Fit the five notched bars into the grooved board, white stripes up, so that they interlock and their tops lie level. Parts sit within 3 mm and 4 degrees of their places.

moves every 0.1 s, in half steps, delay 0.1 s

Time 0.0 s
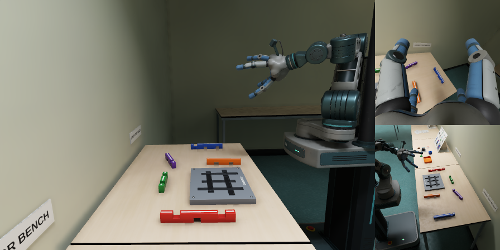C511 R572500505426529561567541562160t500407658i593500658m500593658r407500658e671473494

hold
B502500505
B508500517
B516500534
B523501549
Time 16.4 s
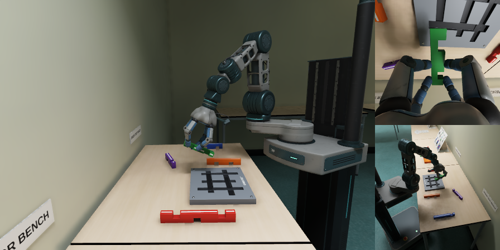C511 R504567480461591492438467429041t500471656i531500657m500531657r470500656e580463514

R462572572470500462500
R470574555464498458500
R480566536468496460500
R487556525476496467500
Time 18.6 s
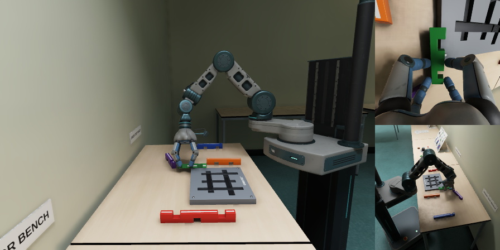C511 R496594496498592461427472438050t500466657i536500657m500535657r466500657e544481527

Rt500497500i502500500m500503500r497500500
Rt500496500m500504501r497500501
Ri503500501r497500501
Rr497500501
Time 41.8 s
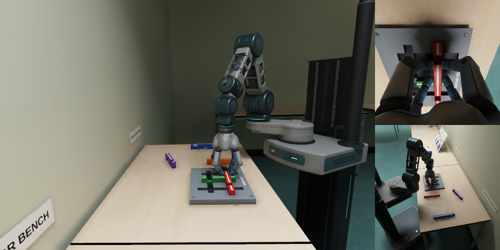C511 R537590467500600499567499426038t500472657i529500657m500529657r472500657e567469499

R471416527491528523500t500494500i506500500m500505500r495500500
R453412541488538535500m500505500r494500501
R435422557485546541500t500495500m500504500
R422438566485550541500
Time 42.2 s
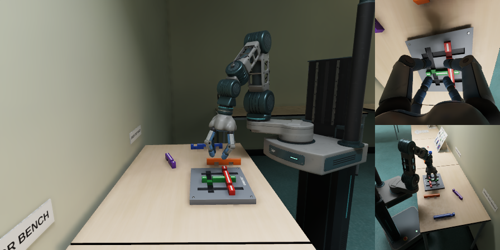C511 R529572473480598494548505413047t500467657i533500657m500533657r467500657e581464514

R411458573486552533500
R403476578488552519500e494504513
R399494579487554505500
R400512581487554488500
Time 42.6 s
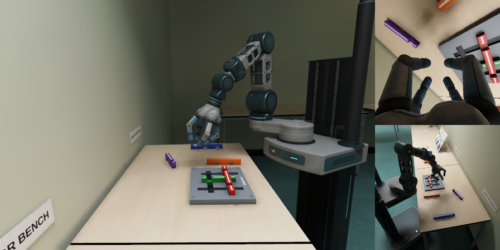C511 R509564489460592497511501401050t500466657i534500657m500534657r466500657e587463523

R399528573489550475500
R405546572490548461500
R418558565493544459500
R436564549494536463500
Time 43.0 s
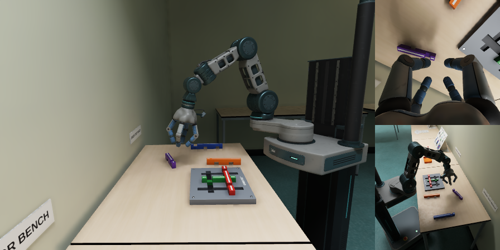C511 R489571505481598501473496404050t500466657i534500657m500534657r466500657e566469519

R456560533495526473500
R471552521498518484500
R485540510499512494500
R491526505500506498500
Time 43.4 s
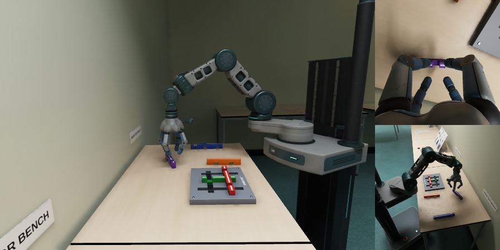C511 R482583511499600500457500410050t500466657i534500657m500534657r466500657e544481518

R496514504500502500500
R498508502500502502500
hold
hold
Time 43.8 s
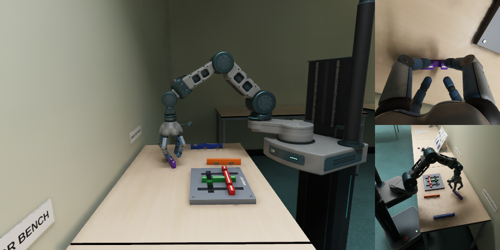C511 R480587512500600500454500411050t500466657i534500657m500534657r466500657e541483518

hold
hold
R500514500
R500528500t500503500i497500500m500497500r503500500
R500536500t500503499i494500498m500494498r506500498
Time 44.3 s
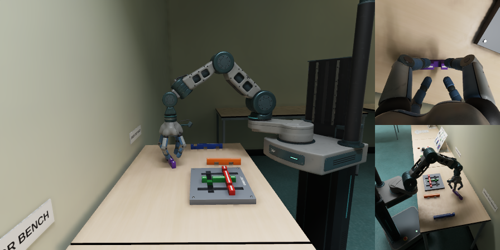C511 R480588512500600500454500411050t500466657i534500657m500534657r466500657e541484518

R500534500t500502500i498500500m500498500r502500500
R500526500t500504499i494500498m500493498r507500498
R500514500t500500501i501500501m500501501r499500501
R500506500t500503499i494500498m500494498r506500498
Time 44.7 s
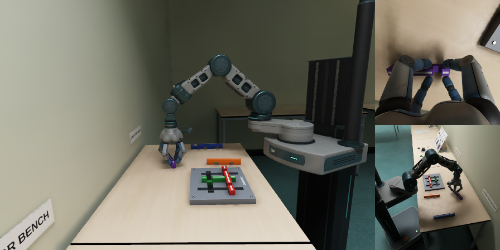C511 R480595512500600500454500411042t500469657i530500656m500530657r470500657e538487518

Rt500499501i502500501m500503501r497500501
hold
hold
Rt500504500i497500501m500497501r503500501
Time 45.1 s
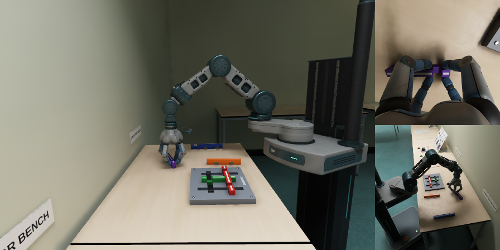C511 R480596512500600500454500411040t500470657i529500656m500528656r472500656e538487518

Rt500505500
Rt500505500m500496500r505500500
Rt500505500i495500500m500495500r505500500
Rt500505500i495500500m500495500r505500500
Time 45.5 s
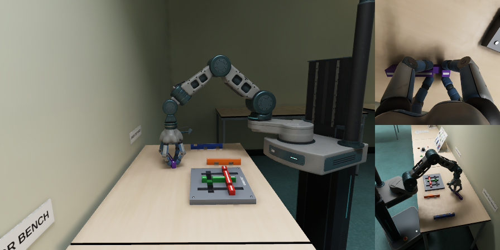C511 R480596512500600500454500411034t500474658i527500658m500527657r473500658e538487518

Rt500501500i499500500m500499500r501500500
Rt500506497i492500496m500491496r509500496
Rt500511494i483500491m500483491r518500491
Rt500515492i477500488m500477488r524500487
Rt500514493i479500489
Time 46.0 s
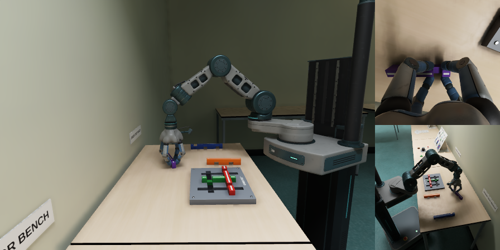C511 R480596512500600500454500411029t500476657i524500657m500524657r476500657e538487518

Rt500513494i480500490m500480490r522500489
Rm500480490r521500489
Ri481500491
hold
R500496500
R500482500
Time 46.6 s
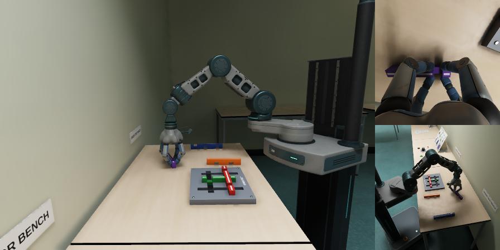C511 R480596512500600500454500411027t500477656i523500656m500523656r476500657e538487518

R502464500500502500500
R504446496501514508500
R509436493500526518500e558454504
R515434488500534532500e584448507
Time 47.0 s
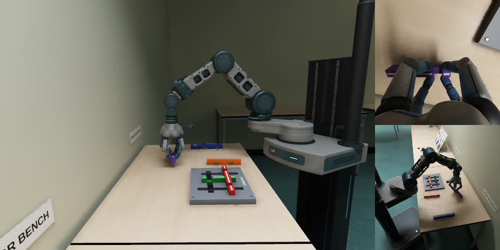C511 R481587512495600500448498415027t500477656i523500656m500523656r476500657e542483518

R522438484497538544500e600442505
R529442477493542547500e606444504
R536444470487546543500
R547448461479554528500
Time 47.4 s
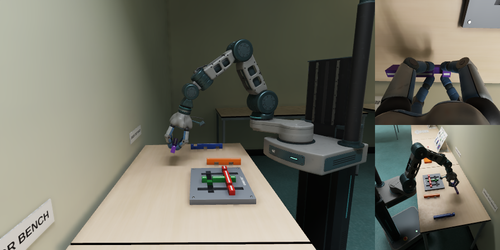C511 R485574508465594502429475434027t500477656i523500656m500523656r476500657e561471519

R556452450470560513500
R559466442466564502500
R561478442462566496500
R563494441462564494500
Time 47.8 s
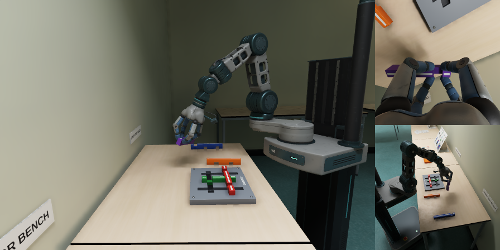C511 R497565497457590500412458478027t500477656i523500656m500523656r476500657e578465520

R565508441464564494500
R563522441467564488500
R557532444470562481500
R546540453479556468500
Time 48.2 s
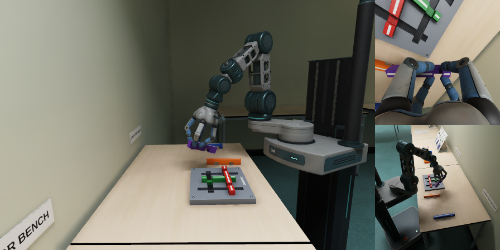C511 R510567485462592496412465531027t500477656i523500656m500523656r476500657e583464519

R536546464489548456500
R525546473495540457500
R518544480498532464500
R514540485501524472500
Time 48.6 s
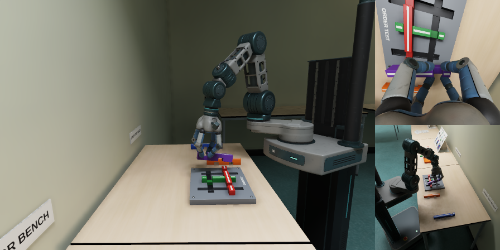C511 R518577477488599498422491562027t500477656i523500656m500523656r476500657e573465511

R509538489502520480500
R505528492501514488500
R502518496500508496500
R502510500500506500500m499479490r522500489
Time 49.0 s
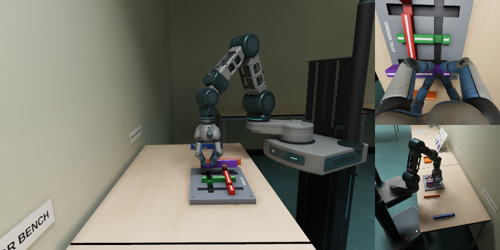C511 R520584475500600500430500571027t500477656i523500656m500523656r476500657e564468504

Rm499479490
R500500500m499479490
R500500500t500512495m499479490
Rm499479490
Rm499479490
Rm499479489
R500504500500500498500m499479489
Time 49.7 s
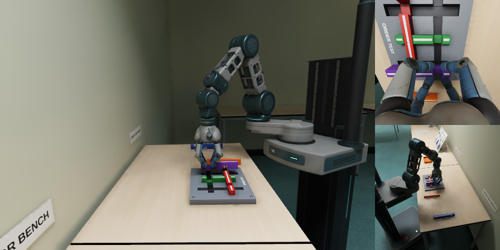C511 R521585475500600500432500573027t500477656i523500656m500523657r476500657e563469503

R502508498502500498500m499479489
R502512498502500496500m499479489
R502512500m499479489e490510499
R500512500500500498500m498479489
